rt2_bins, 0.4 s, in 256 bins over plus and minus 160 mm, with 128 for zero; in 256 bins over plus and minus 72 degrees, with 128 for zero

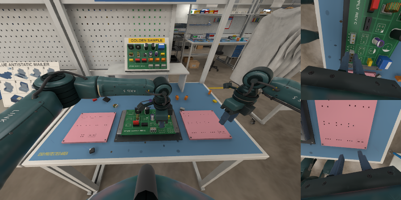R 399 -355 124, -2 1 -100, 31 -95 -2, 41. L 420 -67 83, 1 -8 -100, 100 -10 2, 13. Base. Camera 115 -3 479, 78 -2 -63, -3 -100 0

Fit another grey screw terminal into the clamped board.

0 127 125 127 127 127 130 161 128 125 112 134 128 136 255 128 128 128
